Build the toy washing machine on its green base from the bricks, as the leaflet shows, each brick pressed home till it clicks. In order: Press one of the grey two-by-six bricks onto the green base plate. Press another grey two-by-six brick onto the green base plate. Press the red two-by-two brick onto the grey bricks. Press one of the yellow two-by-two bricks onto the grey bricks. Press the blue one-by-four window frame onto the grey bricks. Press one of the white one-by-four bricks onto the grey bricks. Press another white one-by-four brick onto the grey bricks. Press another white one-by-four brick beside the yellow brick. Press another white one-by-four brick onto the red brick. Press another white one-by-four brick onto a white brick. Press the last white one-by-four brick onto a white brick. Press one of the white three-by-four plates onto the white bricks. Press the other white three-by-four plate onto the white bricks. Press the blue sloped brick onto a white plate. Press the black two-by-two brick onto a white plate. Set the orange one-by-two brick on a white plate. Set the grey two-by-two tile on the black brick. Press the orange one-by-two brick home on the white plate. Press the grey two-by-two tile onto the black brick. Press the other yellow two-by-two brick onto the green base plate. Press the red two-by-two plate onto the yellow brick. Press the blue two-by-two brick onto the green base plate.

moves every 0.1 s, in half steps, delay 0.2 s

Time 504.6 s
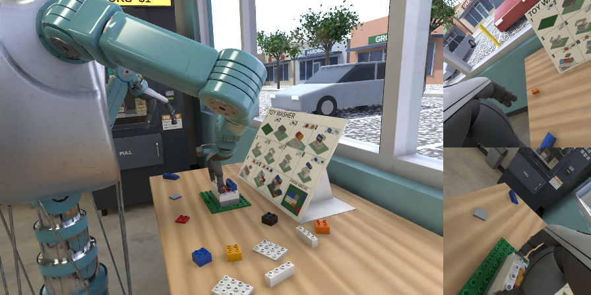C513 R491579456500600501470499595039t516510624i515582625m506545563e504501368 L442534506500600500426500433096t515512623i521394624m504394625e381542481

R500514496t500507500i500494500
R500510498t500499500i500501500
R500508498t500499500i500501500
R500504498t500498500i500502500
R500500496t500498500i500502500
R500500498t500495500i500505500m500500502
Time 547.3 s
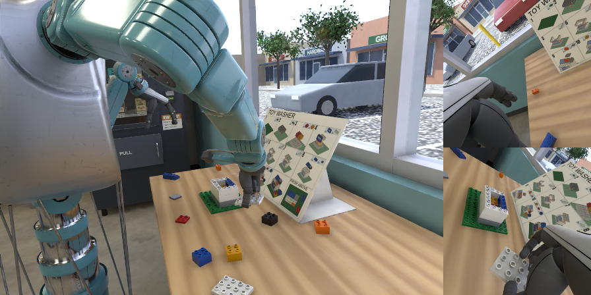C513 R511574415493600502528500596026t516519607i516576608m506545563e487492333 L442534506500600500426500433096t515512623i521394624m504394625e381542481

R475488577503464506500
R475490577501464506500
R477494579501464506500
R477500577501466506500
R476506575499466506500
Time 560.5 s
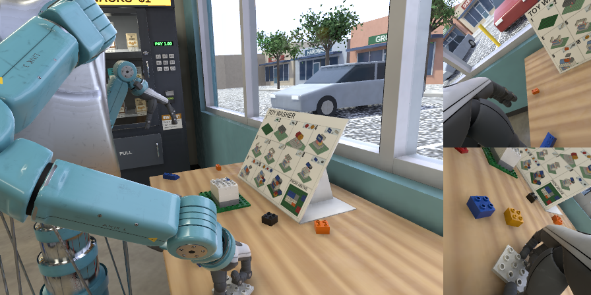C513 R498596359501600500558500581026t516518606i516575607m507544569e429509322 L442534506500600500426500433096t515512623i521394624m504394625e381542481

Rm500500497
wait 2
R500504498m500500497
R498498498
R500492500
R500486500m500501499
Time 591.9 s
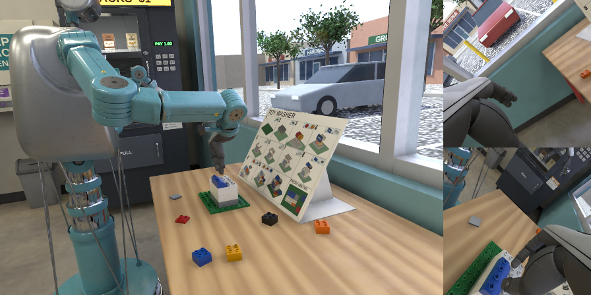C513 R495563450500600500474500597015t515525625i516569626m506543574e440504403 L436534573500600500411500454096t515512623i521394624m504394625e371542564

R556504445500548500500i500504500
R563514438500556500500
R565528436500560498500
R565538438500560498500
R560550443498558498500
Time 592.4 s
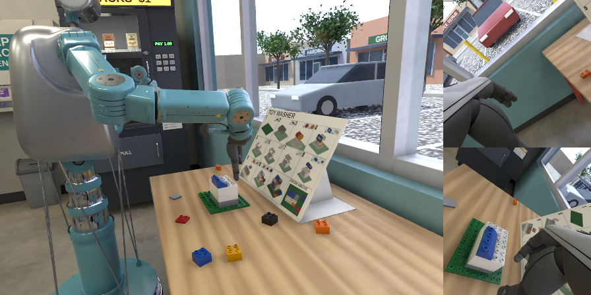C513 R510565436499600501519500598029t515517625i515577626m506543574e440504403 L436534573500600500411500454096t515512623i521394624m504394625e371542564

R554556447498558500500
R547554454498552498500
R540548463500544498500
R529542473498534498500
R518534484498522498500
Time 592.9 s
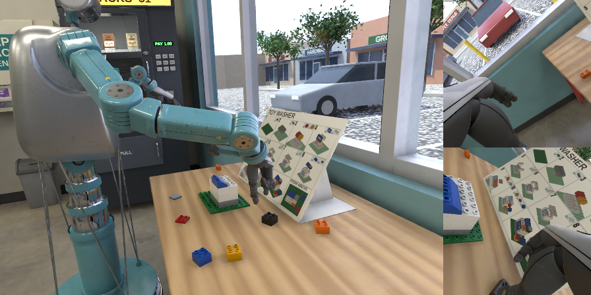C513 R524578423499600501563500578029t515517625i515577626m506543574e444510409 L436534573500600500411500454096t515512623i521394624m504394625e371542564

R509520493498510498500
R504508498
R502502500500500500500
hold
hold
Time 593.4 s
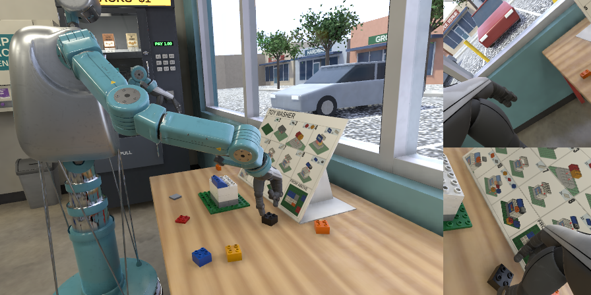C513 R526583420500600500571500571029t515517625i515577626m506543574e446512412 L436534573500600500411500454096t515512623i521394624m504394625e371542564

R498514500500502500500
R498528500
R500532502
R502528502
R500518500498502498500
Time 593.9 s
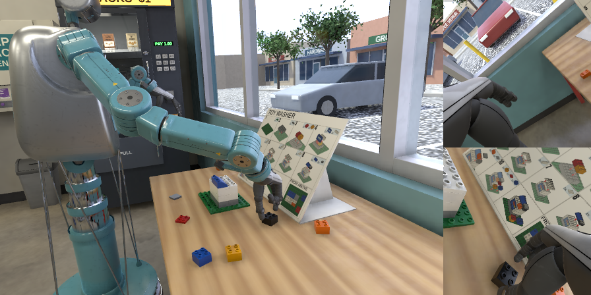C513 R526587420500600501571500570029t515517625i515577626m506543574e447513415 L436534573500600500411500454096t515512623i521394624m504394625e371542564

hold
R500500500500500500500
hold
hold
Rt500505500i500496500
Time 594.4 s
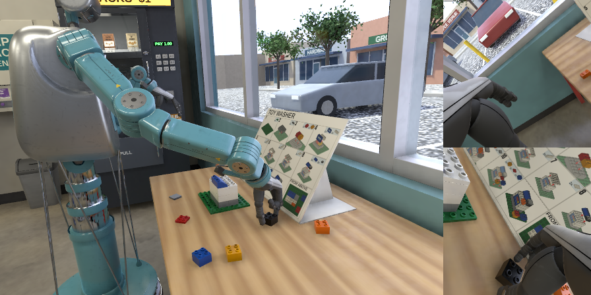C513 R526589421500600500572500570029t515517625i515577626m506543574e448514417 L436534573500600500411500454096t515512623i521394624m504394625e371542564

Rt500510500i500491500
Rt500512500i500487500
Rt500506499i500494499
Rt500501500i500497500
Rt501507498i501491498
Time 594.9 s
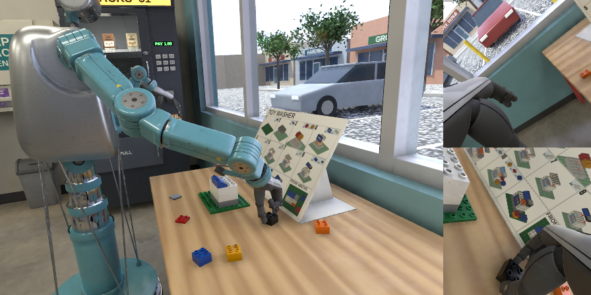C513 R526589421500600500572500570016t515525625i515569626m506543574e448514417 L436534573500600500411500454096t515512623i521394624m504394625e371542564

Rt501515496i502484496m500500497
Rt502522494i503478493
R500496500t502521494m501500497
R498470500500502500500m501500497
R494442505500504500500i503479493m500500497e465476444
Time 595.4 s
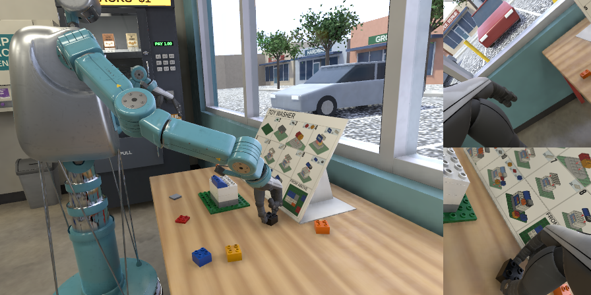C513 R526589421500600500572500570014t515526624i515567625m506543571e448514417 L436534573500600500411500454096t515512623i521394624m504394625e371542564

R482428518500510500500m500500497e451462425
R470428536500514500500e445452424
R460428551500518500500m500500497e450440429
R453430562502520500500
R446438571504520500500
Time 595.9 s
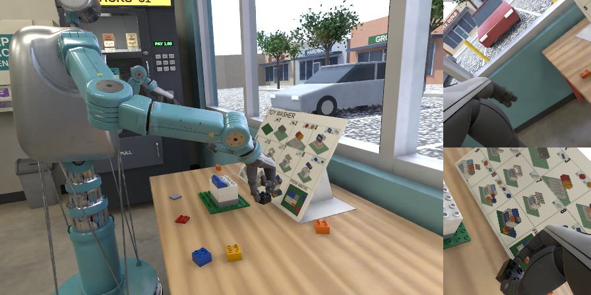C513 R522574425500600499577501563014t515526624i515567625m507543567e438507402 L436534573500600500411500454096t515512623i521394624m504394625e371542564

R438450576502520502500m500501498e474452469
R435468580502520502500
R433484580502520502500
R433494580502520502500m500501498
R433502582502522500500
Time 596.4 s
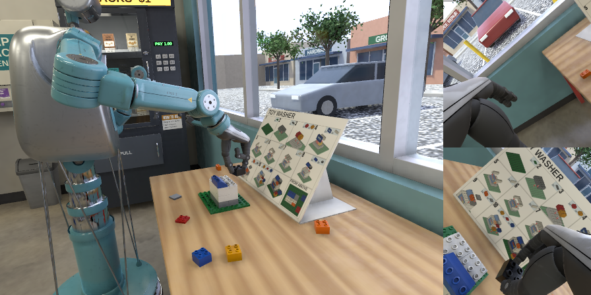C513 R504560446500600499589500546014t515526624i515567625m506544564e427496392 L436534573500600500411500454096t515512623i521394624m504394625e371542564

R438514576502520500500
R447524564500518500500
R465536542500512500500
R484544520
R496536504
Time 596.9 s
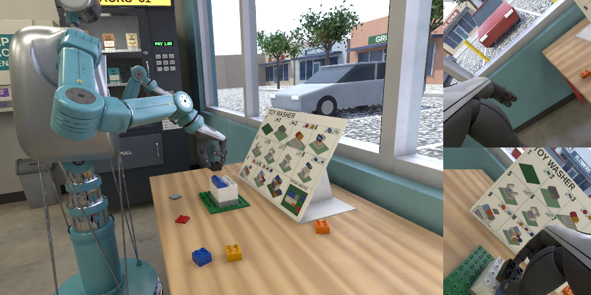C513 R490565464500600500595500531014t515526624i515567625m506545562e422513398 L436534573500600500411500454096t515512623i521394624m504394625e371542564

R500516500
hold
hold
R503502494500500502500
R507504487
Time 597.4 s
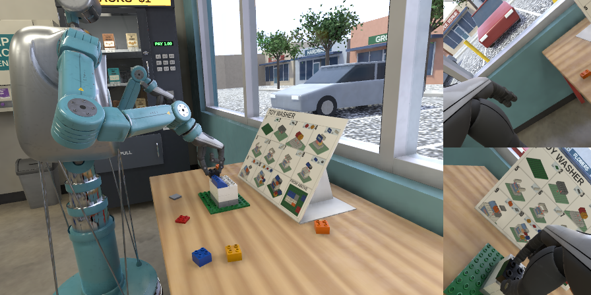C513 R489569465500600500595500531014t515526624i515567625m506545562e420515400 L436534573500600500411500454096t515512623i521394624m504394625e371542564

R505506491
R502506498
R500506500498502500500
R500506500
R500504500500500500500
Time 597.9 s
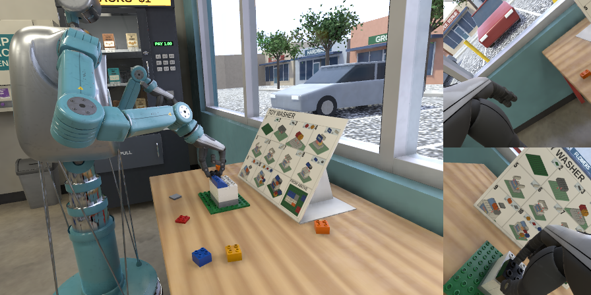C513 R490571463499600499595501530014t515526624i515567625m506545562e421515400 L436534573500600500411500454096t515512623i521394624m504394625e371542564

hold
hold
R500506500
R500510500
R500512498
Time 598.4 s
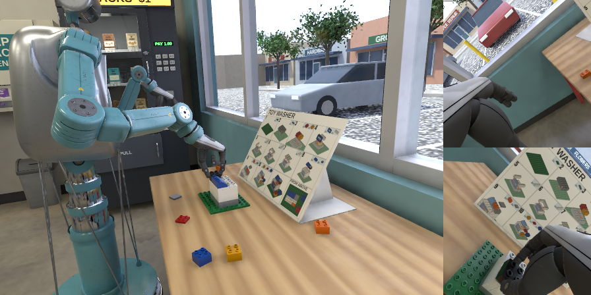C513 R490571463499600499595501530014t515526624i515567625m506545562e420515400 L436534573500600500411500454096t515512623i521394624m504394625e371542564

R500516498
R500518498
R500516498
R500516498
hold
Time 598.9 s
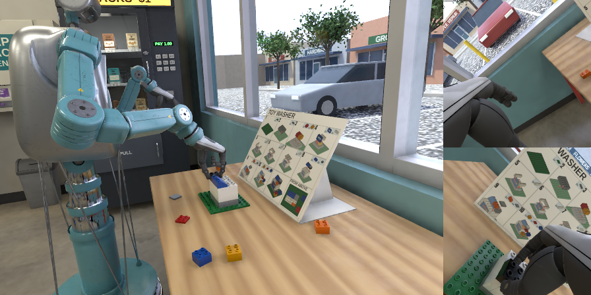C513 R490572463500600500595500530015t515526624i515566625m506545562e420516400 L436534573500600500411500454096t515512623i521394624m504394625e371542564

hold
R498512498t501511498i501490498
R498508498t500501500i500500501
R500504498t500499500i500501500
R500502498t500498500i500501500
R500500500t500498500i501502500
R500494500t500498500i500503500
R498472502500498500500t500493500i500509500m500499504
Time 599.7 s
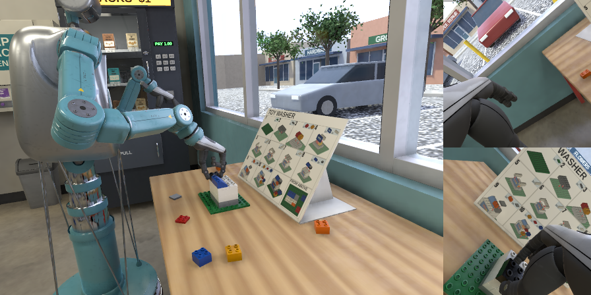C513 R490572463499600499595501530018t515523625i515568625m506545562e420515400 L436534573500600500411500454096t515512623i521394624m504394625e371542564

R499448508500492500500i500509500m500499506
R501450530500480500500i500506500m500500507
R502466554500466500500m500500506
R503486580500452500500m500500506
R503502598500444500500
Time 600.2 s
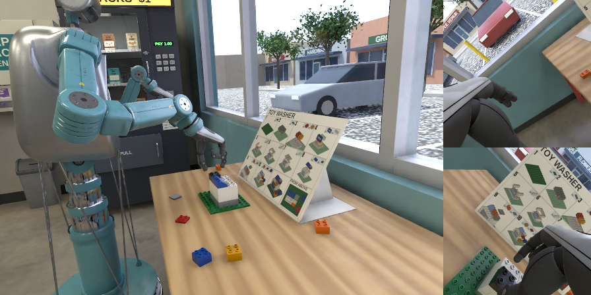C513 R490563467499600499592501540029t515517625i515577625m506544569e427511399 L436534573500600500411500454096t515512623i521394624m504394625e371542564

R504516606502440500500
R503524610502438502500m500500501
R503528610502438500500
R505532610502438500500
R502534608502438500500
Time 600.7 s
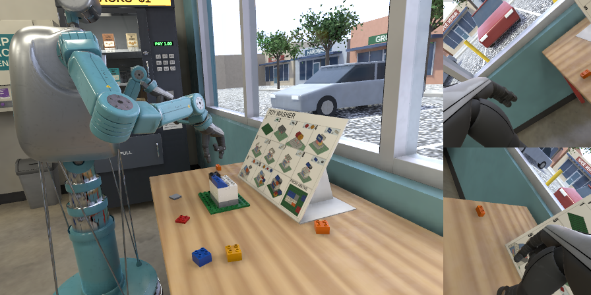C513 R491566494499600499559501581029t515516625i515577625m506544574e442518415 L436534573500600500411500454096t515512623i521394624m504394625e371542564

R502534606502438500500
R502534606502438500500
R504532606500438500500
R503530600500442500500
R502530590502448500500
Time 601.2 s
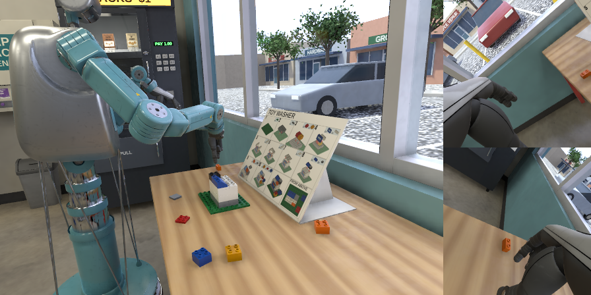C513 R491575523500600500505500600029t515516625i515577625m506544574e455522443 L436534573500600500411500454096t515512623i521394624m504394625e371542564

R502530568502460500500
R501528546500474498500
R501518522500486498500
hold
hold
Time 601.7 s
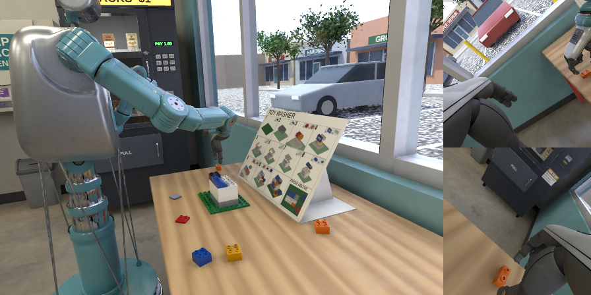C513 R492582541499600500470500595029t515516625i515577625m506544574e458520465 L436534573500600500411500454096t515512623i521394624m504394625e371542564

hold
hold
hold
R500504500
R498510502
R498518502
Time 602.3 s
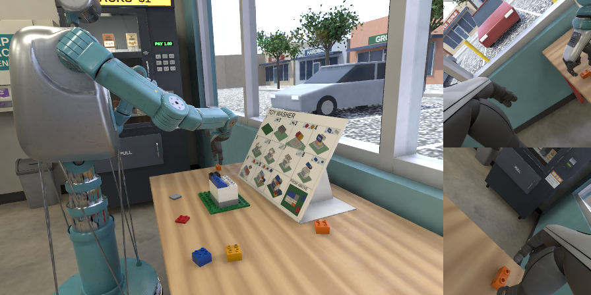C513 R492583542500600500467500595029t515516625i515577625m506544574e458520467 L436534573500600500411500454096t515512623i521394624m504394625e371542564

R498524500
R500524500
R500522500
R500514500
hold
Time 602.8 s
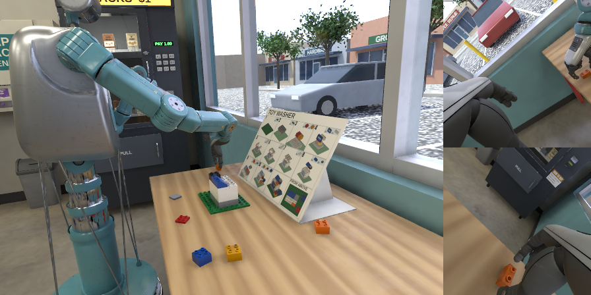C513 R491588542500600500467500595029t515516625i515577625m506544574e457521470 L436534573500600500411500454096t515512623i521394624m504394625e371542564

hold
hold
Rt500506500i500494500
Rt500512500i500489500
Rt500512500i500488500
Rt500503499i500497499
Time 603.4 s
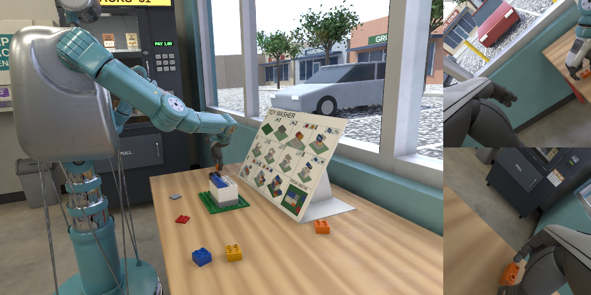C513 R491589542500600500468500595026t515518625i515575625m506544574e457521470 L436534573500600500411500454096t515512623i521394624m504394625e371542564

Rt501507498i501493498m500500499
Rt501513496i502488496m500500497
Rt501515496i502485496
Rm500500497
R500484496m500500497
